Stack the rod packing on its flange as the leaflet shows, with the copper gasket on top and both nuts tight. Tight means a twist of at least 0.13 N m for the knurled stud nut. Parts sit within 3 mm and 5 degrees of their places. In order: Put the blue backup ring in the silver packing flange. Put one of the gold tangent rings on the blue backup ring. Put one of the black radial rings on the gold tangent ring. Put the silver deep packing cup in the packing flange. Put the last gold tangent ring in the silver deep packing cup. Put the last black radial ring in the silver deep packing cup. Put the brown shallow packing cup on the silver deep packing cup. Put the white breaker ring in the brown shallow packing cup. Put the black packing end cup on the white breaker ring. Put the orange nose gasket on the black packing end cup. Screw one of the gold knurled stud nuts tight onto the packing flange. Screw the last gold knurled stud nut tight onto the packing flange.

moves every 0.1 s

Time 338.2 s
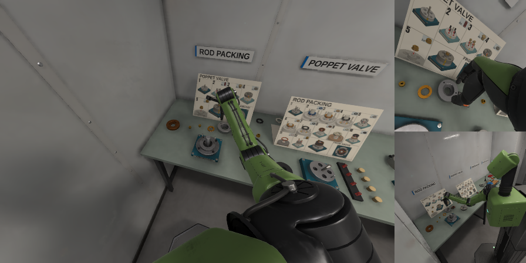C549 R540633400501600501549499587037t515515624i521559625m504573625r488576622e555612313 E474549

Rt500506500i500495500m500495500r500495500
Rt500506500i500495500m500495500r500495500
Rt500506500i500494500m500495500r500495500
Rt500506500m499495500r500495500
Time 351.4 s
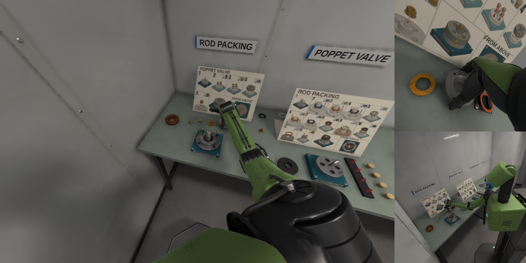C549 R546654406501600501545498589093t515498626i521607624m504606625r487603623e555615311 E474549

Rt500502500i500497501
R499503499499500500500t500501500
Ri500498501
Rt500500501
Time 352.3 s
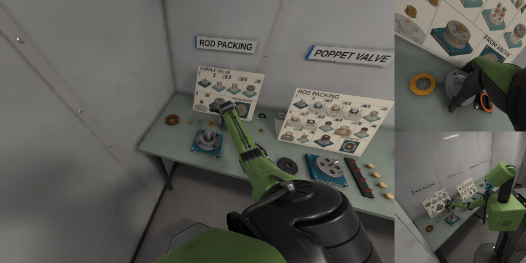C549 R545655406501600501545499589095t515497625i521607624m504607625r487604622e554615311 E474549

R500502500t502535501i500481505m500490501r500496501
Rt501532500i499479505m500489501
Rr500497500
hold
Rr501497500
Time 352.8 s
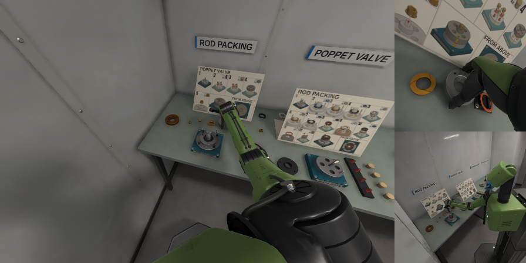C549 R546655406501600501545498589091t516501626i521607624m504606625r487602622e555615310 E474549

Rt500531500r501496501
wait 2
R500500500
R500498500
R500496501499501500500
R500494501
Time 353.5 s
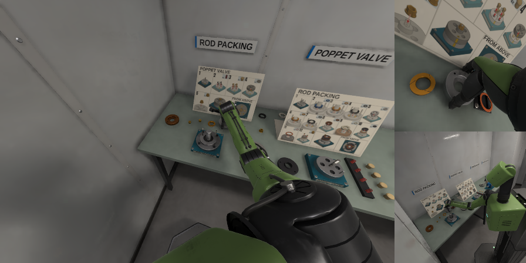C549 R546654405502600500546499589090t516501626i521607624m504606625r488602622e555615310 E474549

R500493501
R499492501500501500500
hold
Rt498531500i499481504m501490501
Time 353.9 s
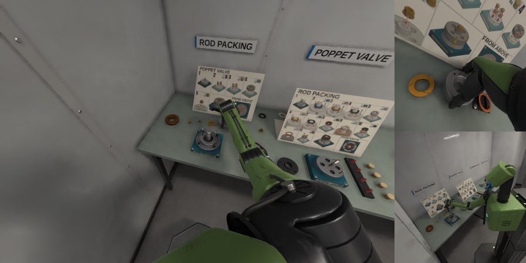C549 R546653405501600500546499589090t516501626i521606624m504606625r487602622e555614310 E474549

hold
hold
Rt500529500i499484504m501491501
Rt500527501i499485504
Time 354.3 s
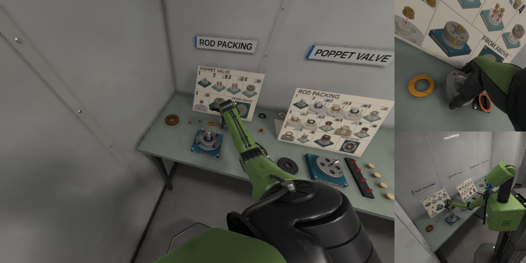C549 R546653405501600500546499589090t514501626i522606624m504606625r487602622e554614311 E474549

R499495499t500526501i499486504
Rm501491501
Rt500525501i499487504m501492501
Rr500496501
hold
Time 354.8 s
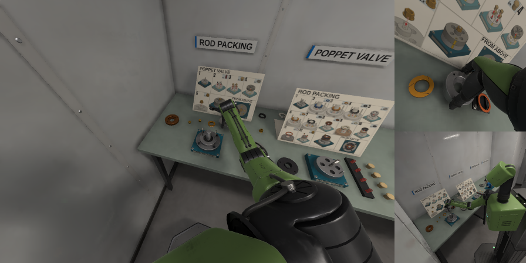C549 R546653405501600501546499589090t514501626i522605624m504606625r487602623e555614311 E474549

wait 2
Rt501530501i498486504m500490501
Rt502531500i498485504
Rt502533500i498484504m500489501
hold
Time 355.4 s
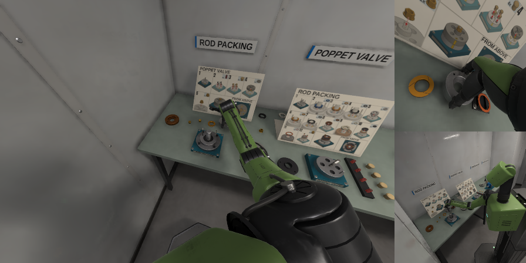C549 R546653405501600501546499589089t516501627i521605624m504606625r487602623e555614311 E474549

hold
R500502502
R500505504
R500505503t499532499r501495501
hold
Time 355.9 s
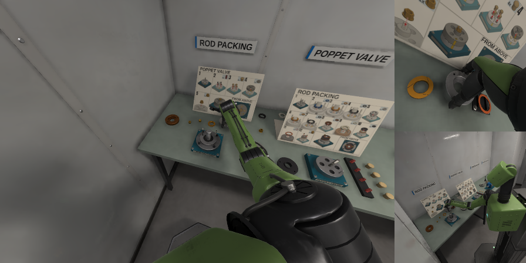C549 R546653407501600502546498589089t516501626i521605624m504606625r487602623e555614312 E474549

hold
R498503500t499516501i499492502m501495500r500498500
R498502499t501500500i500501500m500501500r500501500
R498504499498500500500t500499500i500501500m500502500r500502500
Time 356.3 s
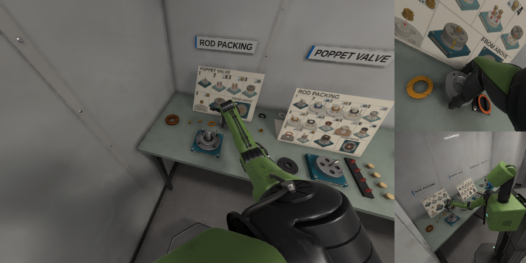C549 R547653406502600502546498589091t516500626i521605624m504606625r487602622e555614311 E474549

R498506499t500498500i500504499m500503499r500503500
R498506500t500498499i500504498m500504498r500504499
Rr500502499
Rt500499500i500503498m499500500
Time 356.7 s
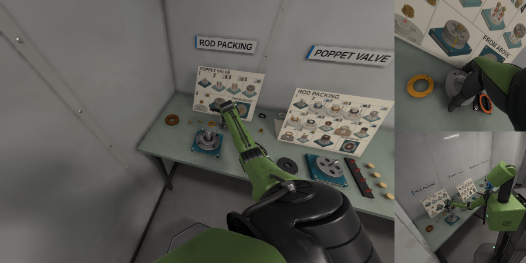C549 R546654406501600500546499589096t516495625i521609623m504611623r487606622e554614311 E474549

R499501499500500500500i500502499m500499501
Rt500501500i500502498
Ri500502498
Ri500502498
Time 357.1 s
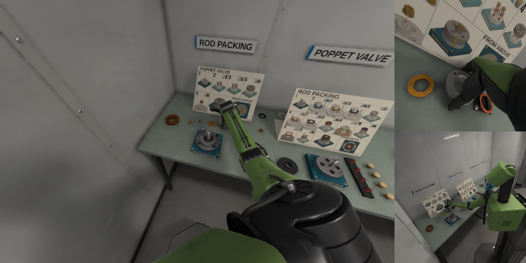C549 R546655406501600501546499589096t516497625i521610623m504610624r487606622e554614311 E474549

Rt500499500i500502497
Ri500504496
Ri500503497
R499499501t500495498i500499501m500499500r500501500
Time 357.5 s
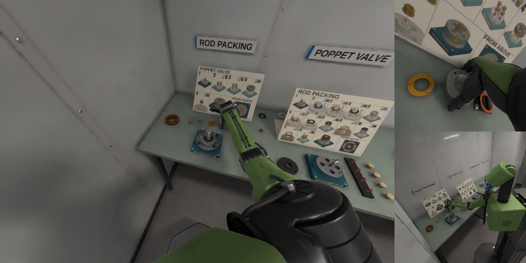C549 R546655406501600500546499589096t516496625i521613619m504610624r487606622e554614311 E474549

Rt499502499i500499501m500494501r501495500
Ri500497502
Rt499506500i500496502m500501500r500495500
Rt500506500m500501500r500501500
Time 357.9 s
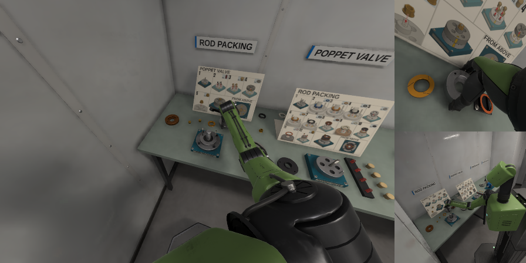C549 R546655406501600500546499589096t515497624i521611621m504607625r487603621e554614311 E474549

Rt500506500i500496502
R499499499t500501500i500497502
Rt500506500i500499500m500498500r500499500
Rt500519500i500492502m500494501r500496501
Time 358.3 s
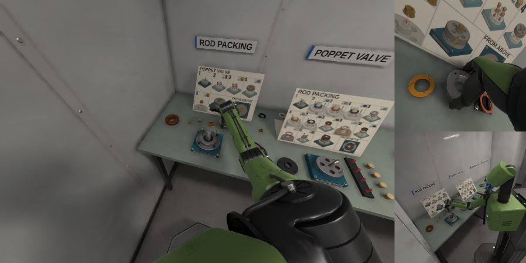C549 R546655406501600501546499589093t515501624i521609623m504608624r487604621e554614311 E474549

Rt501532497i499483503m500490501r501495501
Rt502538496i499480504m500488502
Rt502540494i499479504m500483501r501494501
R500501500t502544492i499474505m500480501
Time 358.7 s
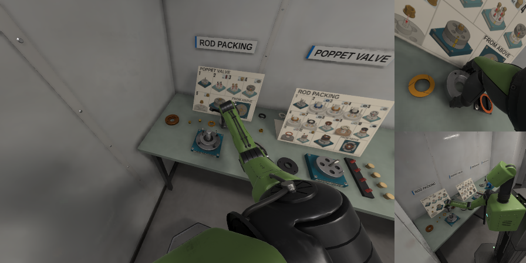C549 R546655406501600500546499589088t515503624i521606623m503607625r487603621e554614311 E474549

Rm501480501r500493501
R500502499
hold
hold
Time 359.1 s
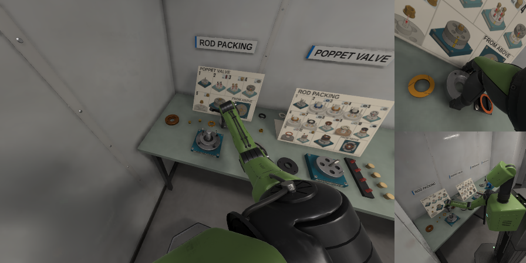C549 R546655406501600501545499589088t516503624i522605624m504606625r487602621e554614311 E474549

Ri498476505m500488501r501491501
Rm500486501r501488501
hold
Ri498474504m501485501
R500502499
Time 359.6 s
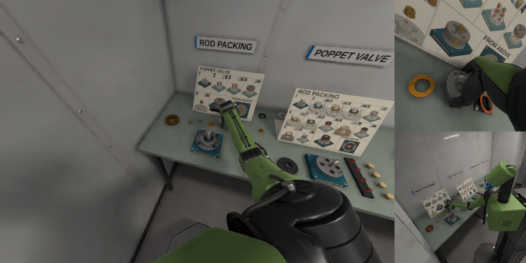C549 R546654406501600501545499589088t515503624i521606624m503606625r486602621e554614311 E474549

hold
hold
hold
hold
R500499499
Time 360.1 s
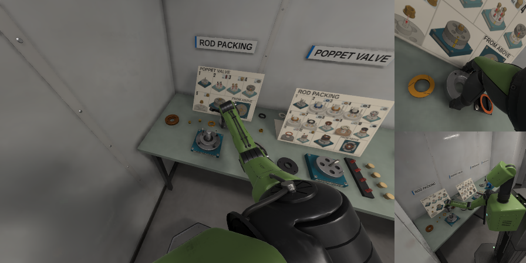C549 R546655406501600501545499589088t516502624i521604624m503606624r486601621e554614311 E474549

R500497499
R500495499500501500500
R499492499
R500490499
